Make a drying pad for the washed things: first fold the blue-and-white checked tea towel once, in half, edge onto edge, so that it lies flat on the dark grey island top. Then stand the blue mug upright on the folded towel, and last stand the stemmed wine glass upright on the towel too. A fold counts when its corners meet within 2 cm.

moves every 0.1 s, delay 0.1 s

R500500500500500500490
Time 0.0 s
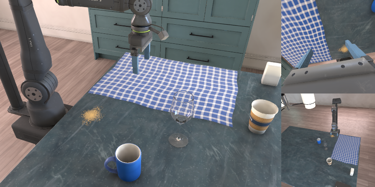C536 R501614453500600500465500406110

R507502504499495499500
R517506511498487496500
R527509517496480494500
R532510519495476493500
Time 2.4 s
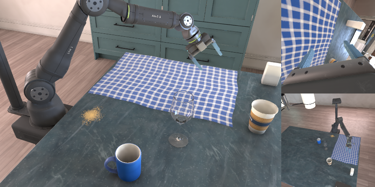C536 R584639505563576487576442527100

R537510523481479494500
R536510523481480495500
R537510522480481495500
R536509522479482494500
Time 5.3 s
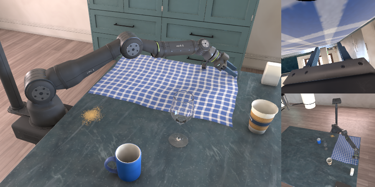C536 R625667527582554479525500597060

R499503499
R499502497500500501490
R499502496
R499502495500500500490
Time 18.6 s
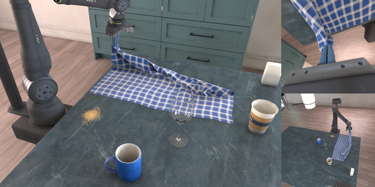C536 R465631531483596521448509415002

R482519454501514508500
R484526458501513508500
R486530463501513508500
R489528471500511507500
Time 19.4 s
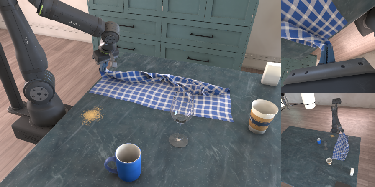C536 R454647502474591532423500437002

hold
hold
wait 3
R499512498
R497524496
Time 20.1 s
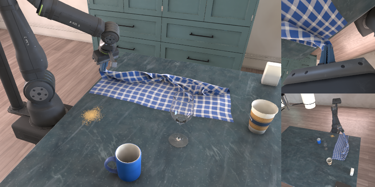C536 R454647502474591531423500436002

R496530494
R496529494
R497527495
R498522496500500500540
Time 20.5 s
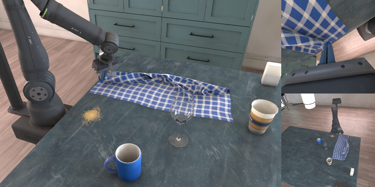C536 R452659500474591532423500436002

R498513497500500500540
R499504499499501500540
R500500500499500500540
R500500500500500500540
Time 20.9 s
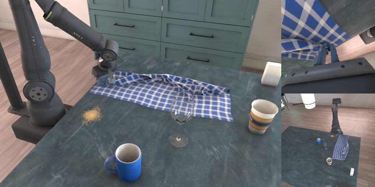C536 R452665499474591531422500437027

R500500500500500500538
hold
hold
R500497500500500500516
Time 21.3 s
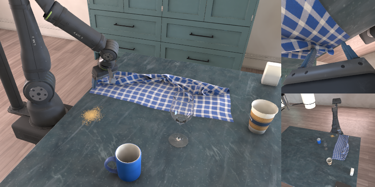C536 R452665499474591531423500437084

R501484500
R504472499500501500500
R520472497497506500500
R538481495495510500500
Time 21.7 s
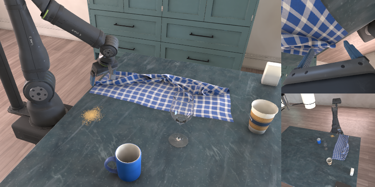C536 R453658499474591531422500437100

R548489493493512501500
R552494491493514501500
R552498491493514500500
R553498491493514500500
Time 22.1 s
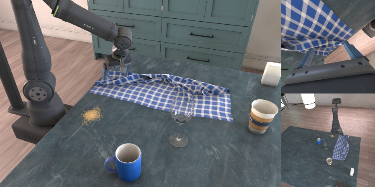C536 R471652496478594527413494452100

R554498492493515500500
R554498491493515499500
R552498491493514498500
R553498491493515498500
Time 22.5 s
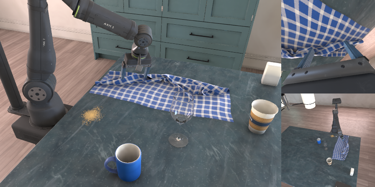C536 R494651492483596521404489473100

R553498492494515499500
R553498492494515499500
R553498491494515498500
R553497491494515498500
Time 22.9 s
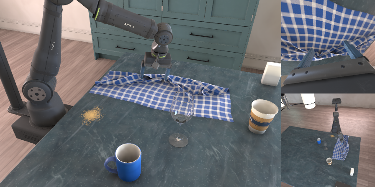C536 R517650488488598515401489496100

R552497491494514498500
R552498491494514497500
R553498491495515497500
R552498492495515497500
